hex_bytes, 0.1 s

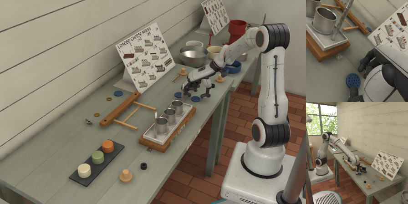R 231 916 1393, -3 100 0, -99 -3 16, 30, tips 23 31 156, 23 102 158, 9 62 106, -14 57 94, -31 56 85. Camera 1772, 0 56 83, 100 0 0

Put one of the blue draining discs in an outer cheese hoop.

7FE7FE83A800800800C82800800800800800800800800800800800800800800800
